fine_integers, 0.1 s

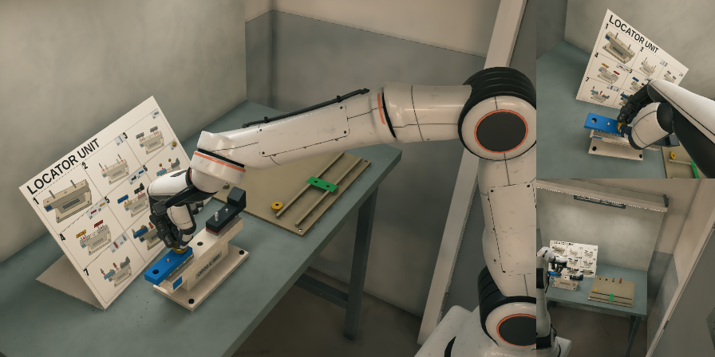R 644 228 132, 1 0 -100, 99 -15 1, 4, tips 16 55 173, 32 75 175, 9 85 178, -14 60 80, -31 59 73. Camera -33 748 882, 52 -62 -58, -76 -65 0
64390,22787,13177,23766,20498,170,418,1607,5496,17285,3236,7542,17511,903,8547,17780,-1418,6018,8013,-3090,5903,7287

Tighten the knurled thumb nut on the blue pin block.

64033,22574,11835,23860,20461,-84,0,2408,7501,16493,3136,6941,17214,792,7044,17082,-1432,6037,7948,-3031,5898,7280
